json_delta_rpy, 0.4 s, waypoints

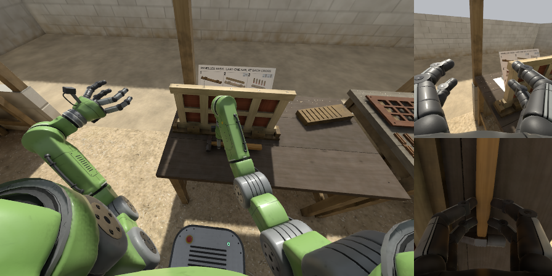R 550 -26 786, 4 -6 -100, -100 -7 -3, 19, tips 20 -15 146, 18 19 146, -18 15 144, -18 -17 147. L 548 402 1070, 93 -36 0, -36 -93 0, 94, tips 18 55 147, 18 -55 146, -18 -55 147, -18 55 147. Base. Head 6 53. Camera 108 9 1406, 60 6 -80, 10 -99 0

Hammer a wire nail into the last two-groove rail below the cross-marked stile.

{"right": {"position": {"x": 1.5, "y": -1.0, "z": -5.5}, "rotation": {"roll": 0.4, "pitch": -0.2, "yaw": -0.2}, "grip": 0.03, "thumb": {"thumb_x": -1.3, "thumb_y": 29.6, "thumb_z": -16.2}, "index": {"index_x": -2.0, "index_y": -44.5, "index_z": -29.0}, "middle": {"middle_x": -2.0, "middle_y": -42.0, "middle_z": -29.0}, "ring": {"ring_x": -3.0, "ring_y": 42.4, "ring_z": -27.3}}, "left": {"position": {"x": -0.1, "y": -0.1, "z": 0.1}, "grip": 0.74, "thumb": {"thumb_x": 0.0, "thumb_y": 0.2, "thumb_z": -0.1}, "index": {"index_x": 0.0, "index_y": 0.6, "index_z": 0.1}, "middle": {"middle_x": 0.0, "middle_y": 0.1, "middle_z": 0.1}, "ring": {"ring_x": 0.0, "ring_y": 0.3, "ring_z": 0.0}}}
